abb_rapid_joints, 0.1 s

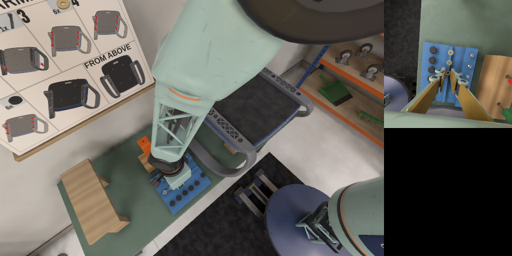R joints 53 62 104 0 14 128, 482 -603 46, 0 0 -100, -1 -100 0, 17. Torso joints 155. Base. Camera 544 -409 841, -31 -39 -87, -78 63 -1
MoveAbsJ [53.1,61.8,104.0,-0.2,14.1,127.6], vmax, fine, tool0;
g_MoveTo 17.0;
Set_torso [154.8];
Set_base [0.0,0.0,0.0];

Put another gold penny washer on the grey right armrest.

MoveAbsJ [54.2,58.8,105.6,-0.1,15.6,126.4], vmax, fine, tool0;
g_MoveTo 12.4;
Set_base [0.1,-0.2,0.0];
